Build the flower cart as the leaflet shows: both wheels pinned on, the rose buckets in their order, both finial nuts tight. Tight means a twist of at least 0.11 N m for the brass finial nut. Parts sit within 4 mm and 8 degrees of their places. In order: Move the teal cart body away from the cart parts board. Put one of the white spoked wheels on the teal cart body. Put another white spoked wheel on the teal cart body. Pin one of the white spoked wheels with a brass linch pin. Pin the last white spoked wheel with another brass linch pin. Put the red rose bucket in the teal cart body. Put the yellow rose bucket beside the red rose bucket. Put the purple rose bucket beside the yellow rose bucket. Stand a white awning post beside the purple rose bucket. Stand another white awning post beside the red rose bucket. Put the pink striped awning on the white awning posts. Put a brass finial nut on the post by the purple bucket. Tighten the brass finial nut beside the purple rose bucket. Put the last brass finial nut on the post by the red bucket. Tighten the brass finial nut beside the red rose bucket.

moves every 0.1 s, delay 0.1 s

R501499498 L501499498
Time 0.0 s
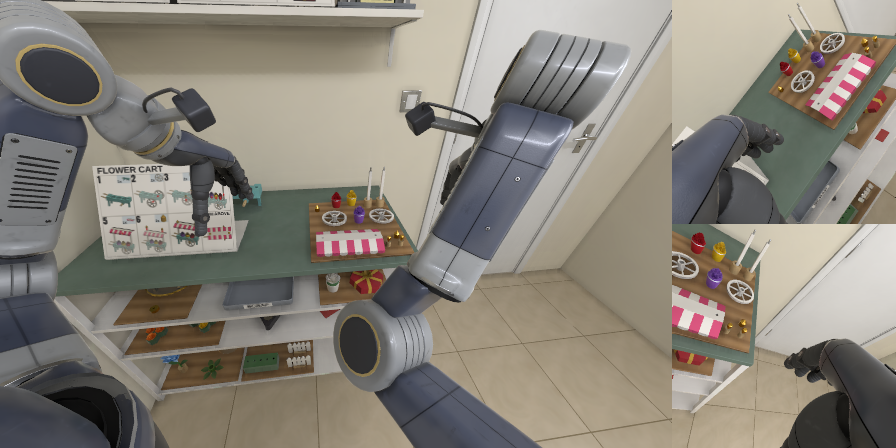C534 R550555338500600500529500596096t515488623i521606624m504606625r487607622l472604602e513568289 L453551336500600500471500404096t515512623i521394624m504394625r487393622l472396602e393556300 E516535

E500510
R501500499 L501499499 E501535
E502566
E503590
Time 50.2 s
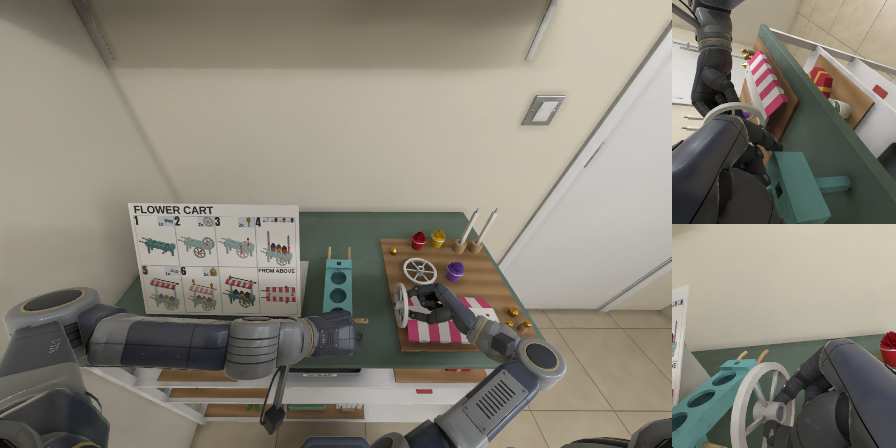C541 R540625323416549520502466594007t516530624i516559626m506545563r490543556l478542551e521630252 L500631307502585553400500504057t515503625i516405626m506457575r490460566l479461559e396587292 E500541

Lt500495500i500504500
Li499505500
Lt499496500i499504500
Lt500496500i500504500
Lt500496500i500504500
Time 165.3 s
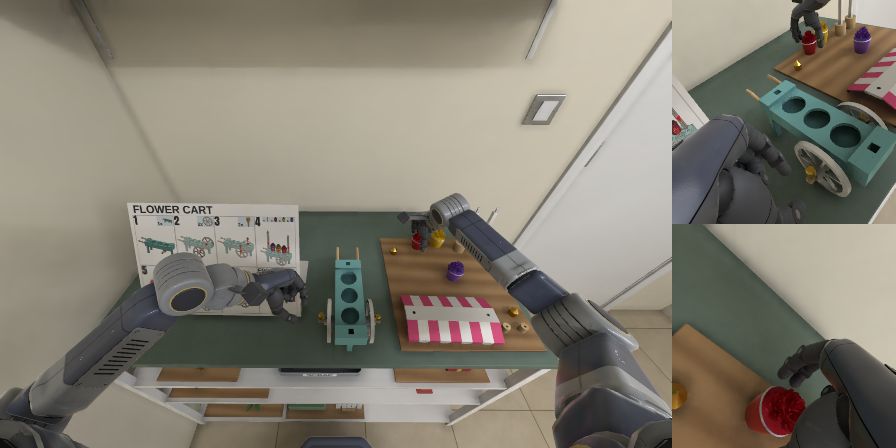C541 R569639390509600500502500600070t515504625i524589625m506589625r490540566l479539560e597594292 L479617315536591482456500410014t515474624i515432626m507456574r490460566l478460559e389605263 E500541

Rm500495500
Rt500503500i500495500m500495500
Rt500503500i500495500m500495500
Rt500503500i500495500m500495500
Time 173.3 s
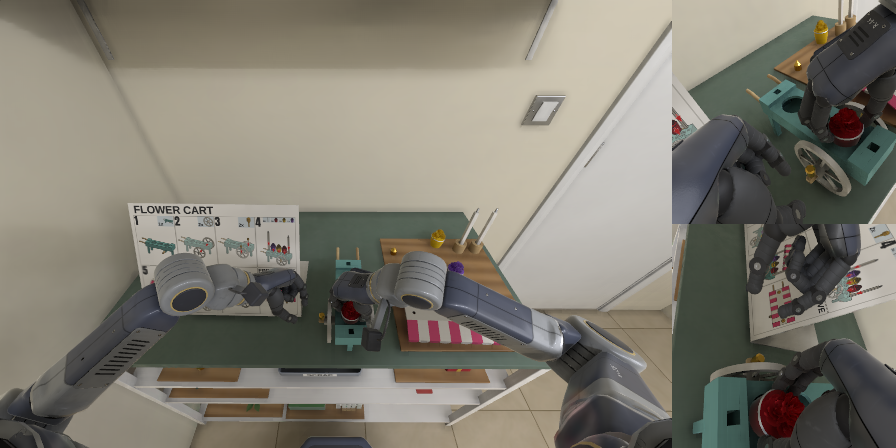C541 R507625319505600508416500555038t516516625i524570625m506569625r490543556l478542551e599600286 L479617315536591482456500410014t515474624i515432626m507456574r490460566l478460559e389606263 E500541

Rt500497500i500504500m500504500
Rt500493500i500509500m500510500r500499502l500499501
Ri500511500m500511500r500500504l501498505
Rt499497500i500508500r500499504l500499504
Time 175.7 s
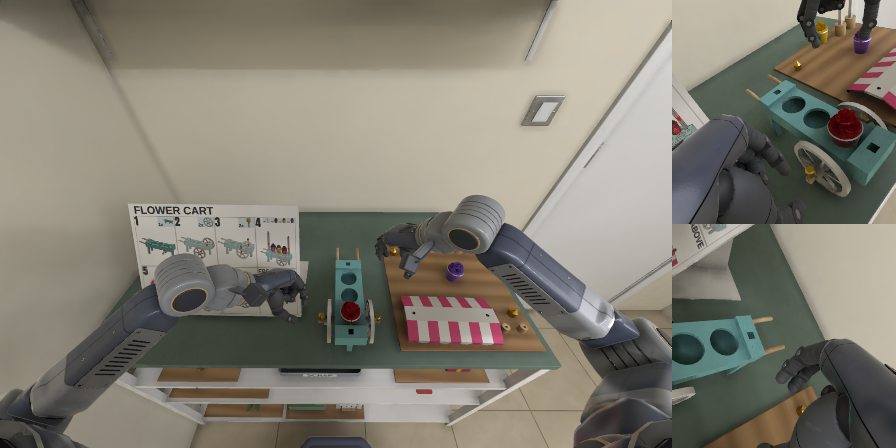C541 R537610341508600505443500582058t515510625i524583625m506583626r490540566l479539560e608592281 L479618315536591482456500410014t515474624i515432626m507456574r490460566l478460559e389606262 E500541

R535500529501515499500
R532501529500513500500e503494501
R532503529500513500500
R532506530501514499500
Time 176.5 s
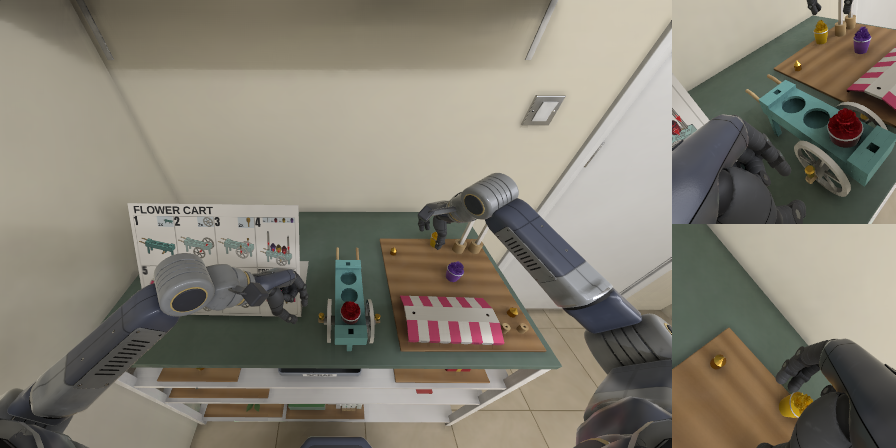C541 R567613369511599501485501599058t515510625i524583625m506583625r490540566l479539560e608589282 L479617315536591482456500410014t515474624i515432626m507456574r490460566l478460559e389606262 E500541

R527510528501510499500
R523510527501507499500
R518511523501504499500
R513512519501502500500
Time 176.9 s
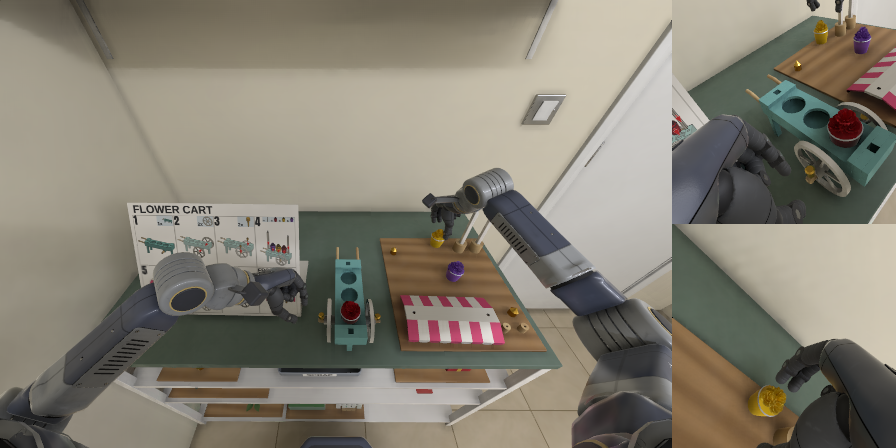C541 R579618382512599500500500600058t515510625i524583625m506583626r490540566l479539560e606587287 L479617315536591482456500410014t515474624i515432626m507456574r490460566l478460559e389605263 E500541

R510512516
R510513513
R507513510500500499500
R505512507e495499504
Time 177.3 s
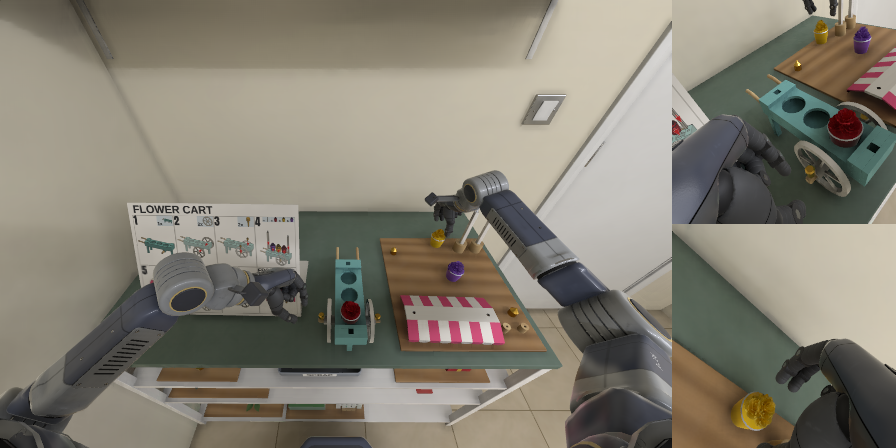C541 R585624390512599500502500600058t515510625i524583625m506583625r490540566l479539560e602588290 L479617315536591482456500410014t515474624i515432626m507456574r490460566l478460559e389605263 E500541

R502510505
R501508502
R500504501
hold
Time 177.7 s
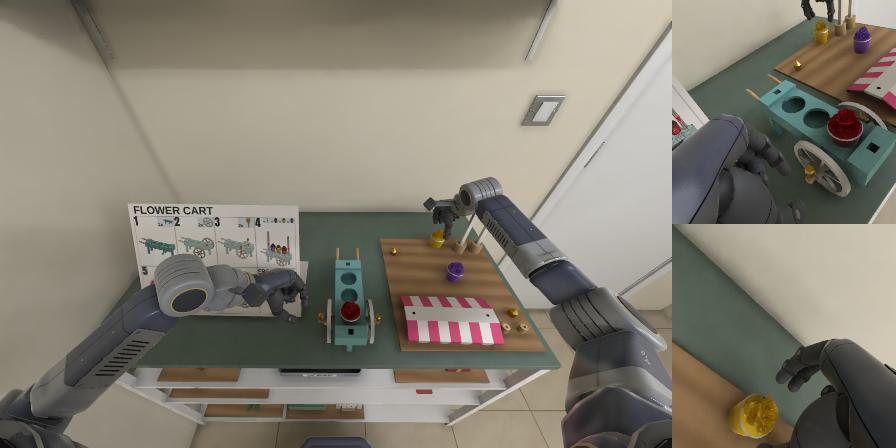C541 R586629392512599499502501600058t515510625i524583625m506583625r490540566l479539560e601588291 L479617315536591482456500410014t515474624i515432626m507456574r490460566l478460559e389606262 E500541

hold
hold
hold
R500503499t500495500i500505500m500505500
R500507499
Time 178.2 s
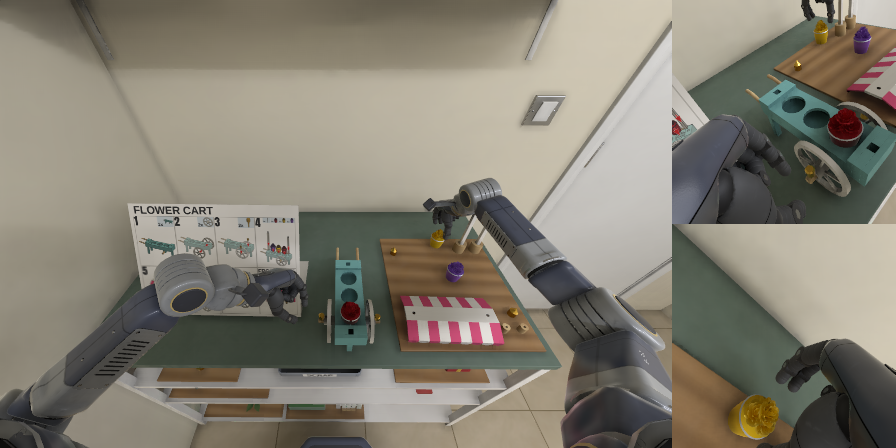C541 R586630393512599500502500600058t515510625i524583625m506583625r490540566l479539560e601589292 L479617315536591482456500410014t515474624i515432626m507456574r490460566l478460559e389606262 E500541

R500511499501500500500
R500512499
R500512499
R500511499
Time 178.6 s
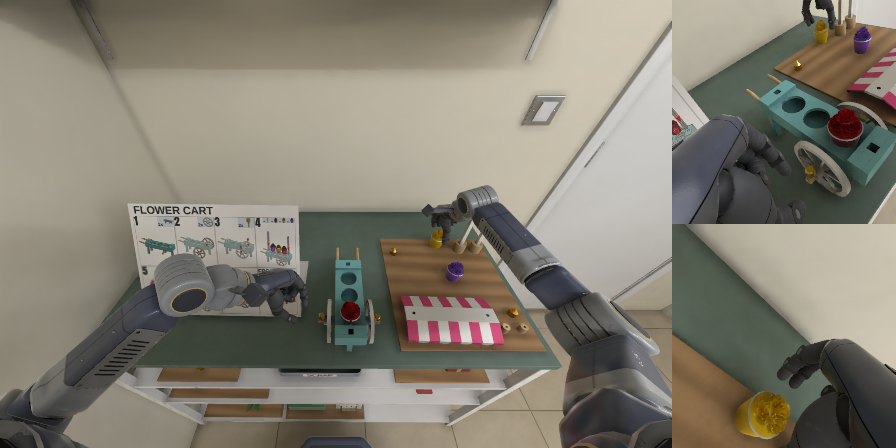C541 R586635393512599500502500600067t515505625i524588625m506588625r490540566l479539560e600591291 L479617315536591482456500410014t515474624i515432626m507456574r490460566l478460559e389606262 E500541

R500510499
R500508500
R500505500
R500502499
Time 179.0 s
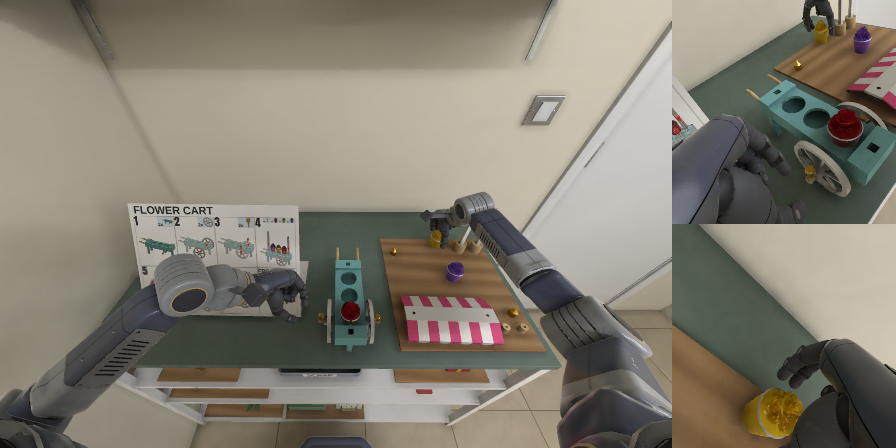C541 R586639393512599500502500600067t515505625i524588625m506588625r490540566l479539560e599593290 L479617315536591482456500410014t515474624i515432626m507456574r490460566l478460559e389606262 E500541

hold
hold
Rt500503500i500496500m500496500
Ri500495500m500495500
Rt500503500m500495500
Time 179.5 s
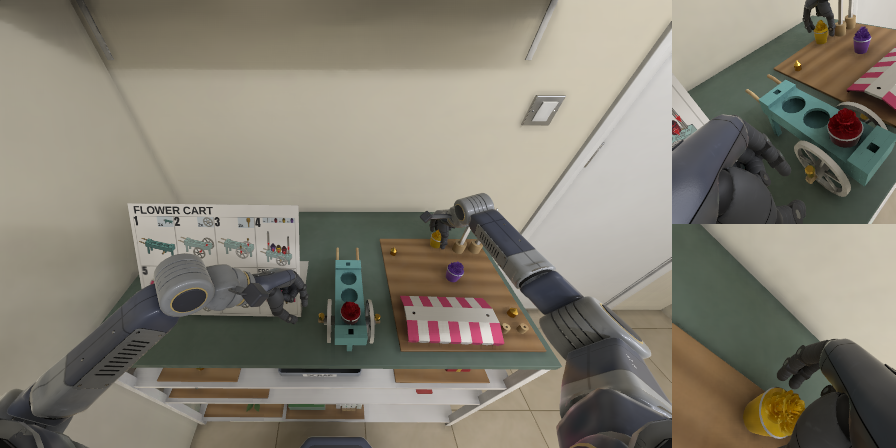C541 R587639393512599500502500600064t515506625i524586625m506586626r490540566l479539560e599593290 L479617315536591482456500410014t515474624i515432626m507456574r490460566l478460559e389606262 E500541

Rt500503500i500495500m500495500
Rt500503500i500495500m500495500
Rt500503500i500495500m500495500
Rt500503500i500495500m500495500
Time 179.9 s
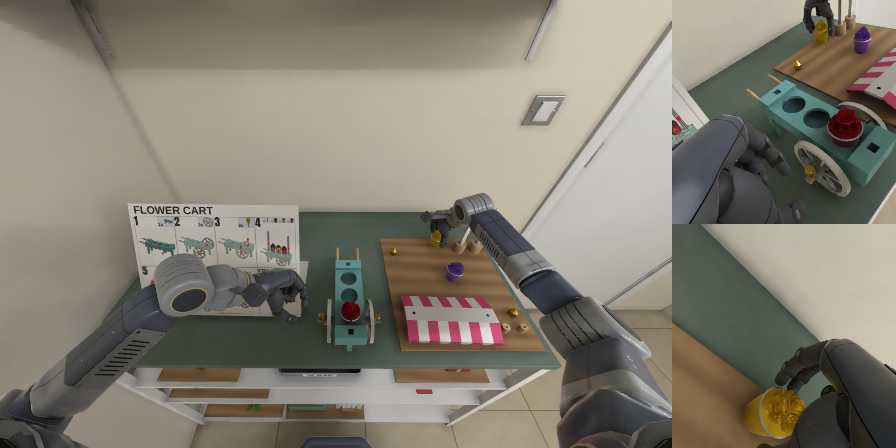C541 R587639393512599500502500600054t515510625i524580626m506580626r490540566l479539560e599593290 L479617315536591482456500410014t515474624i515432626m507456574r490460566l478460559e389606262 E500541

Rt500503500i500495500m500495500
Rt500504500i500495500m500495500
Rt500504500i500495500m500495500
Rt500505500i500494500m500495500
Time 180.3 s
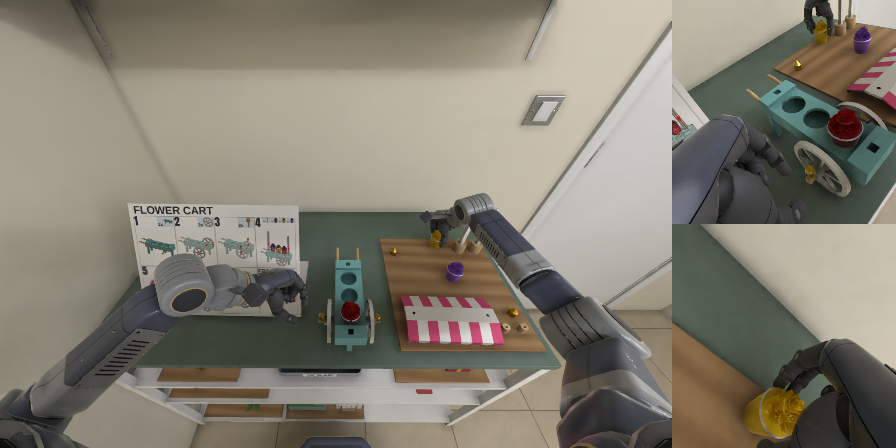C541 R587639393512599500502500600044t515514625i524574626m506573626r490540566l479539560e599593290 L479617315536591482456500410014t515474624i515432626m507456574r490460566l478460559e389606262 E500541

Rt500505500i500494500m500494500
Rt500501500i500497500m500494500
Rt500503499m500499499
R499500499t501509499i499497499m500498499r500500498l500500499
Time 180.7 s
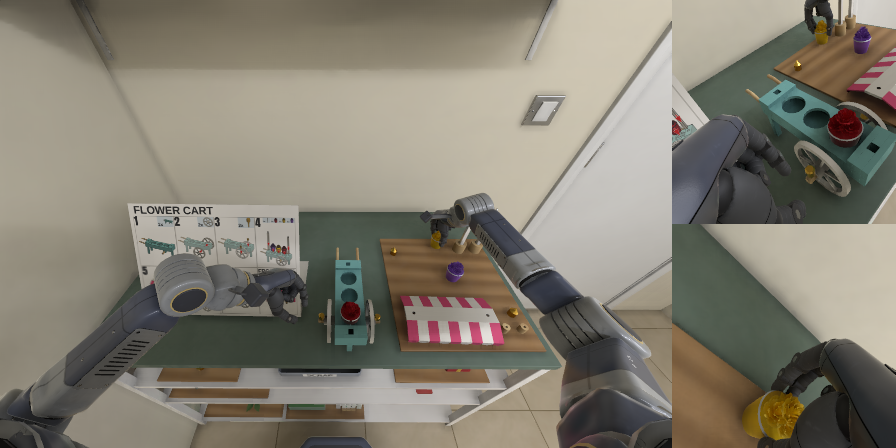C541 R587639393512599500502500600039t515515625i524569626m506568626r490540566l479539560e599593290 L479617315536591482456500410014t515474624i515432626m507456574r490460566l478460559e389606262 E500541

Rt501514498i499495499m500497498r500500497l500500497
Rt501512499l501500497
R500499499t501512498i499493498m500494498r500500497
Rr500500497l501501497
hold
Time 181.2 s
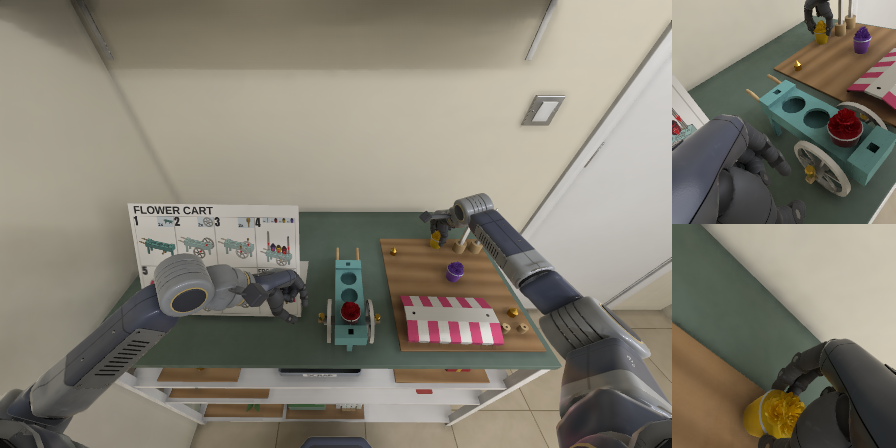C541 R586640393512599500502500600037t515517624i524569625m506569625r490540563l480539557e599593290 L479617315536591482456500410014t515474624i515432626m507456574r490460566l478460559e389606262 E500541

Rt501513498r500500497l500500498
Rr500500497l500500498
R500497499l500500498
R500494499r499501497l500501498
R499490498
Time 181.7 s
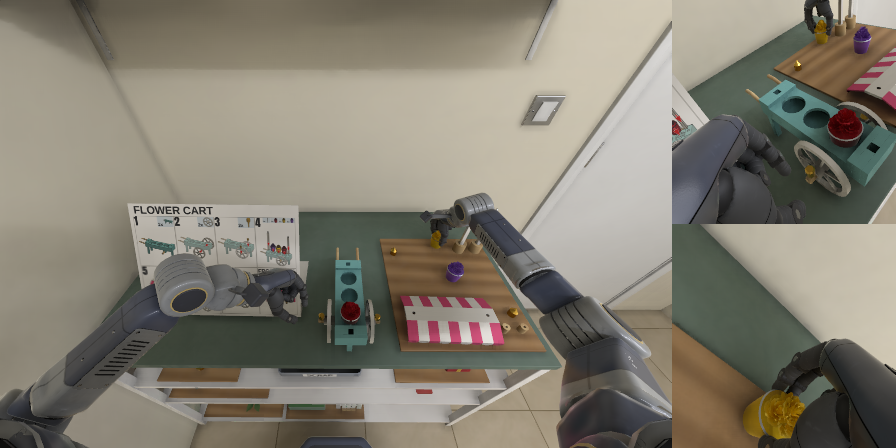C541 R586639393512599500502500600037t515517624i524569625m506569625r491540559l479540553e599593290 L479617315536591482456500410014t515474624i515432626m507456574r490460566l478460559e389606262 E500541

R499487498
R499483499r500501499l500501499e503490503
R497479498
R492473495
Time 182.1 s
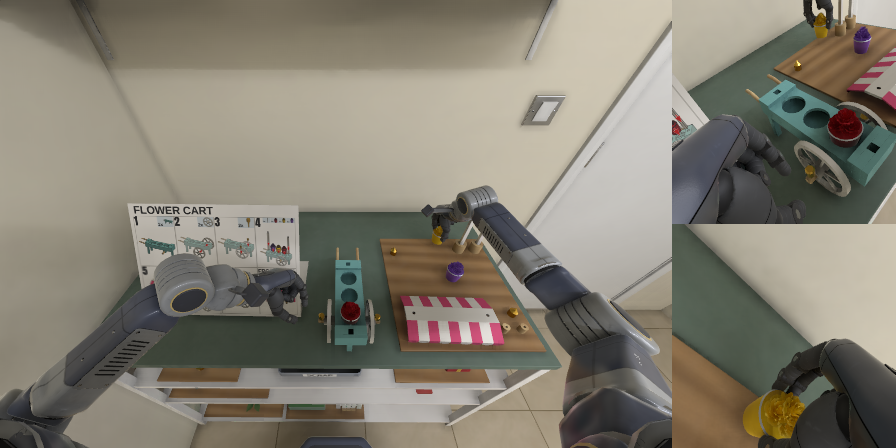C541 R586633393513599500502499600037t515517624i524569625m506569625r490541557l479541551e600591291 L479617315536591482456500410014t515474624i515432626m507456574r490460566l478460559e389606262 E500541

R487469492t500514498r500502499
R484470489
R482473487
R479479486500499500500e503492501
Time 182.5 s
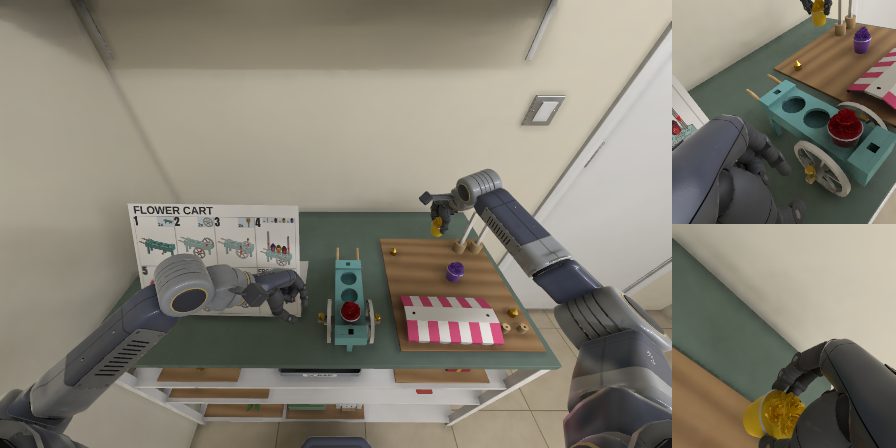C541 R580620389513599501502499600037t514517624i524569625m506569625r490543556l478541551e602587291 L479617315536591482456500410014t515474624i515432626m507456574r490460566l478460559e389606262 E500541

R477484484500497501500
R475487481499494500500
R472489479499491500500
R470491476500488500500
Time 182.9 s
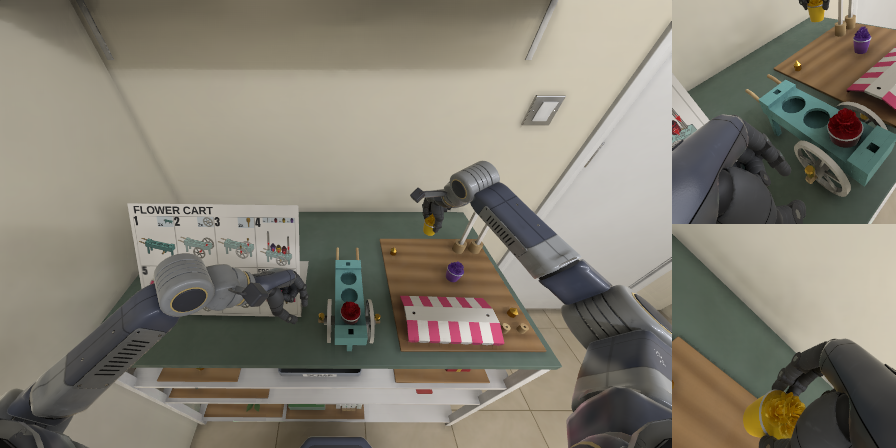C541 R569614382513599501495499600037t514517624i524569625m506569625r490543556l478541551e603585291 L479617315536591482456500410014t515474624i515432626m507456574r490460566l478460559e389606262 E500541

R470492472500485500500e505503494
R469492471499484500500
R468493471499484500500
R468495472500484501500
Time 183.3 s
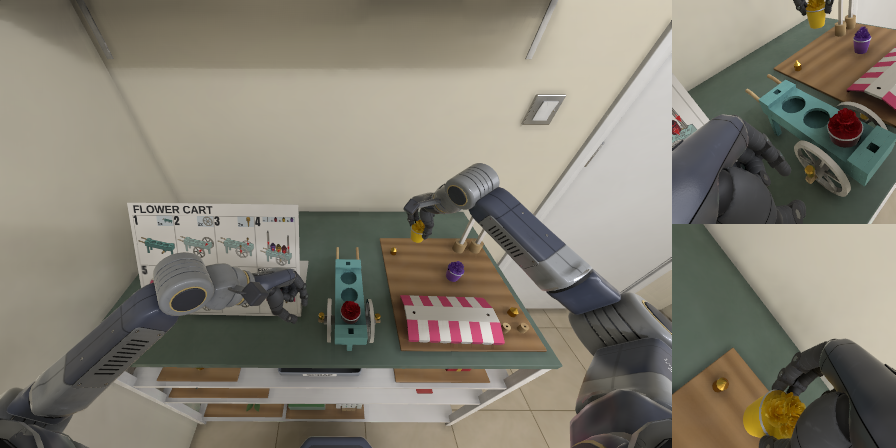C541 R556610371512599504473500596037t514517624i524569625m506569625r490543556l478541551e605586288 L479617315536591482456500410014t515474624i515432626m507456574r490460566l478460559e389605263 E500541

R470496474500485501500e501502498
R472497475499487500500
R473498476500488500500
R472499476500488500500
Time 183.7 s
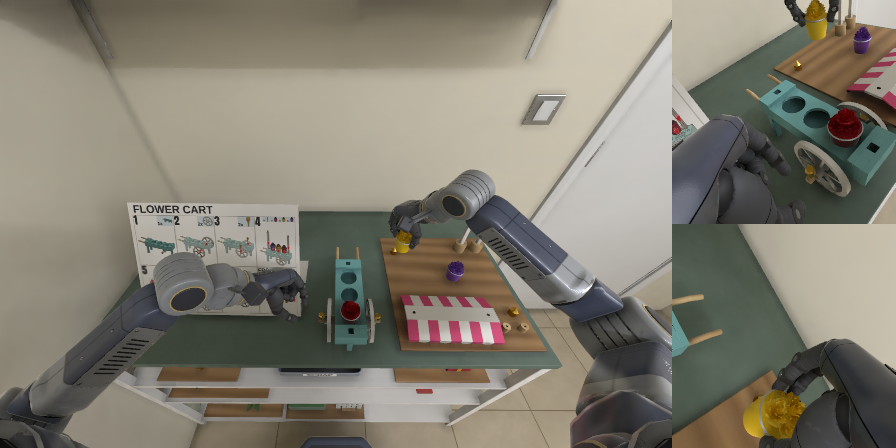C541 R543608359511599506453499588037t514517624i524569625m506569625r490543556l478541551e605587287 L479617315536591482456500410014t515474624i515432626m507456574r490460566l478460559e389605263 E500541

R472499476499488500500t502513498l500501500
R473499476499488500500e496500503
R473500477500488501500
R473500478500488501500
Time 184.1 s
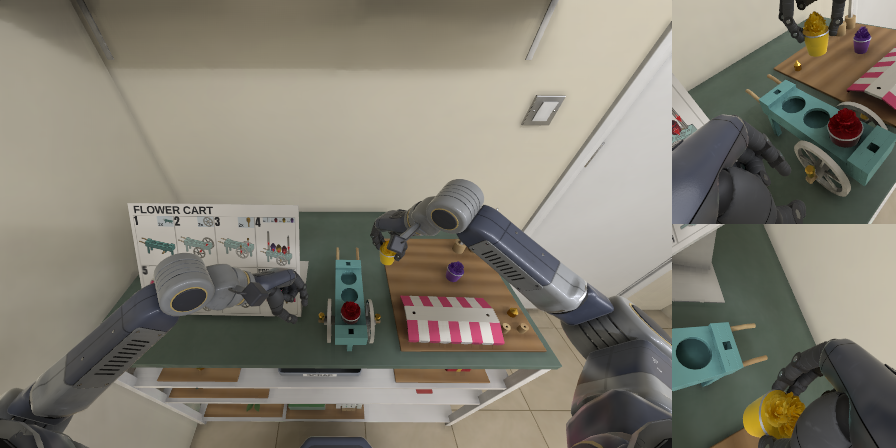C541 R530609349510599508437500578037t515517624i524569625m506569625r490543556l478542551e604589288 L479617315536591482456500410014t515474624i515432626m507456574r490460566l478460559e389606262 E500541

R474501478500488500500
R476501479500489500500
R477501481500490500500e494499508
R479500483500492500500
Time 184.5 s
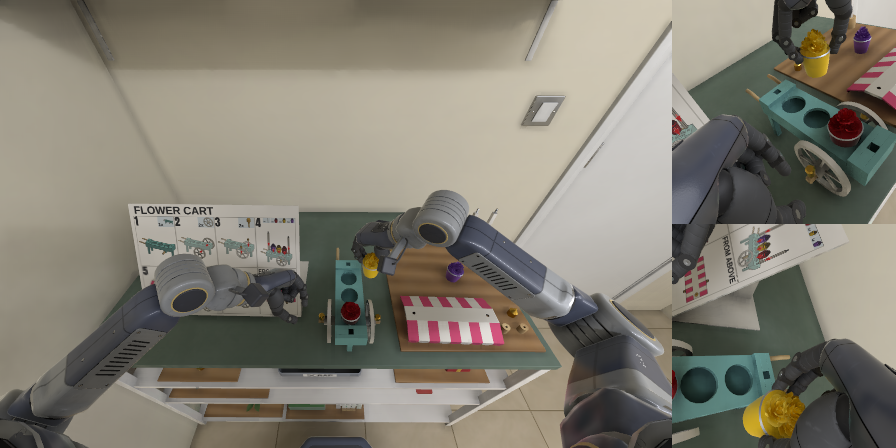C541 R519610340508599510425499566037t515517624i524569625m506569625r490543556l478542551e601591290 L479618315536591482456500410014t515474624i515432626m507456574r490460566l478460559e389606262 E500541

R483500485500494500500
R486501486
R489503488500498501500
R491505491
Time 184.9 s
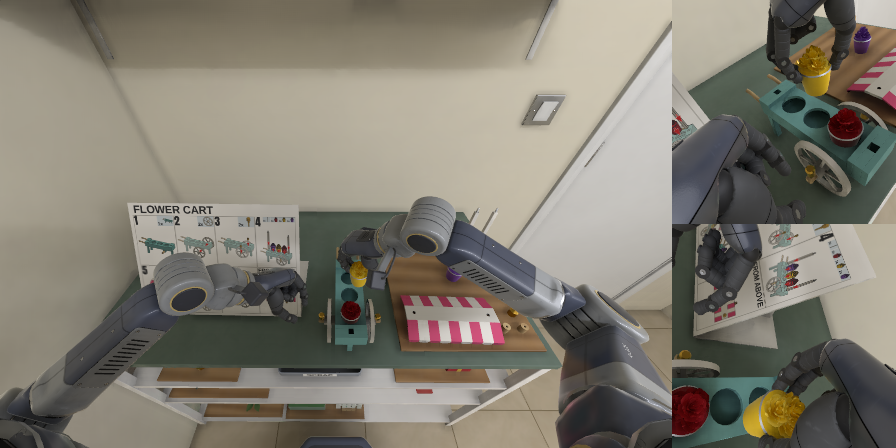C541 R512610335507599510420500560037t515517624i524569625m506569625r490543556l478542551e598590294 L479617315536591482456500410014t515474624i515432626m507456574r490460566l478460559e389605263 E500541

R492508492
R494511494
R495511495
R497509497
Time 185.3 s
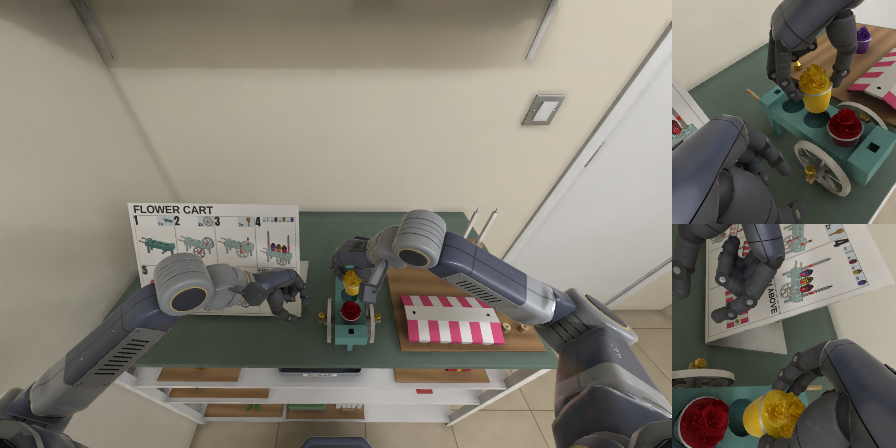C541 R508613332506599510419499559037t515517624i524569625m506569625r490543556l478542551e596592294 L479617315536591482456500410014t515474624i515432626m507456574r490460566l478460559e389605263 E500541

R498507499
R500503500
hold
hold
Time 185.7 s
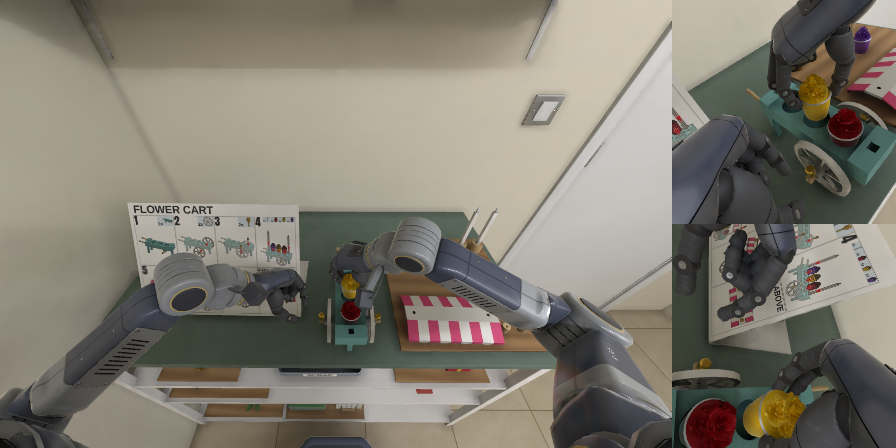C541 R507616331506599510419499559037t515517624i524569625m506569625r490543556l478542551e596594293 L479617315536591482456500410014t515474624i515432626m507456574r490460566l478460559e389605263 E500541

hold
R500500499
R500502499
R499503499
R499503499
R500504499
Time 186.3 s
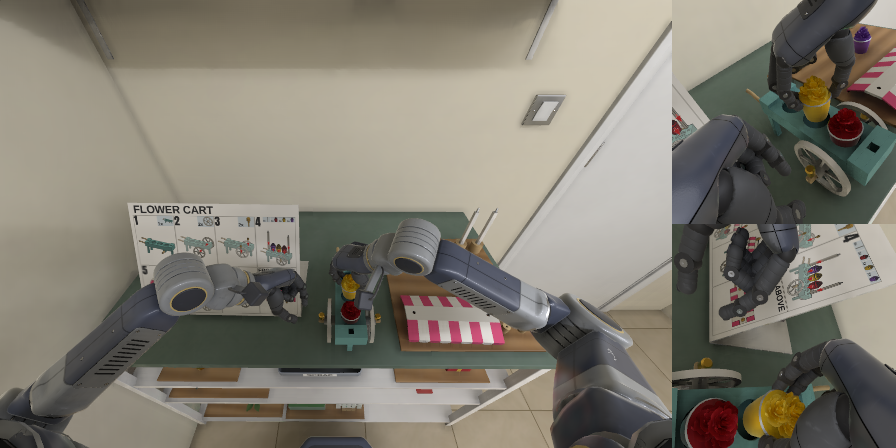C541 R507617331506599510419499559037t515517624i524569625m506569625r490543556l478542551e596595293 L479617315536591482456500410014t515474624i515432626m507456574r490460566l478460559e389605263 E500541

R501505499
R501506499e502500498
R500506498
R500507498
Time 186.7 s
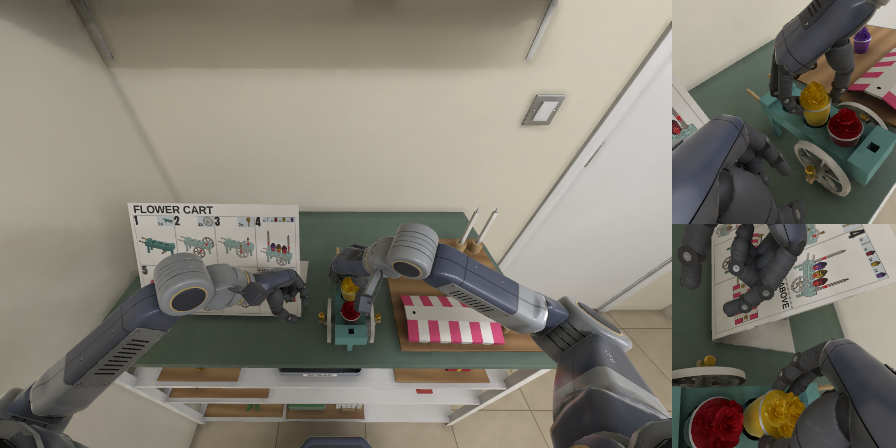C541 R507620331506599510419499559037t515517624i524569625m506569625r490543556l478542551e596596292 L479617315536591482456500410014t515474624i515432626m507456574r490460566l478460559e389605263 E500541

R501507499
R501507500
R500506499
R500504499
